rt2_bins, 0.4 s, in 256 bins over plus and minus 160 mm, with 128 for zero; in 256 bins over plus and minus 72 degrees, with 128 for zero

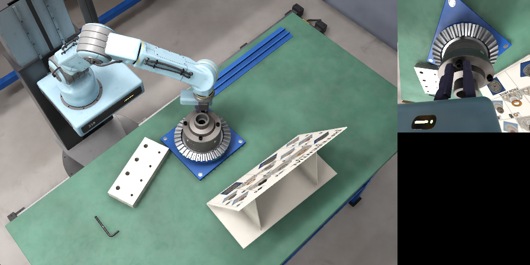R 529 240 136, 0 0 -100, 71 70 0, 19. Base. Camera 1176 -290 1453, -39 30 -87, 66 75 -4

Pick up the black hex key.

0 129 129 129 128 128 129 174 128 128 128
